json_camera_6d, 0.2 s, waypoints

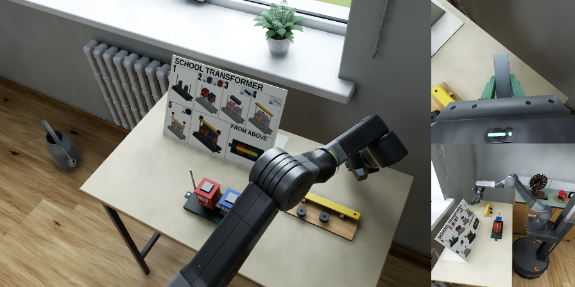R 428 59 1247, -4 19 98, 96 -25 9, 30. Base. Camera 1110, -10 -63 -77
{"arm": {"position": [0.428, 0.059, 1.247], "rotation": [-0.265, -0.949, 0.170, 0.963, -0.253, 0.089], "gripper": 0.030}, "base": [0.000, 0.000, 0.000]}

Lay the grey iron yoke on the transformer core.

{"arm": {"position": [0.407, 0.056, 1.234], "rotation": [-0.278, -0.947, 0.160, 0.959, -0.265, 0.101], "gripper": 0.000}, "base": [0.000, 0.000, 0.000]}
